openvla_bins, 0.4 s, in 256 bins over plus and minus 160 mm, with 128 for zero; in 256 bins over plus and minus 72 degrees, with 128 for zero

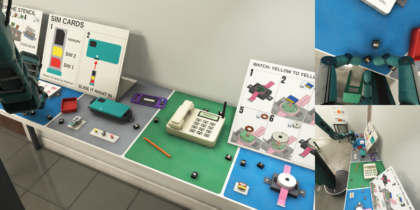R -498 18 1142, 0 79 61, 86 31 -40, 32, tips 0 -25 136, 21 12 136, -21 12 136. Base. Camera 734, 0 -79 -61

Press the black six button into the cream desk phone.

129 134 134 128 128 128 56 128 128 128 128 128 128 128 128 128 128 128 128
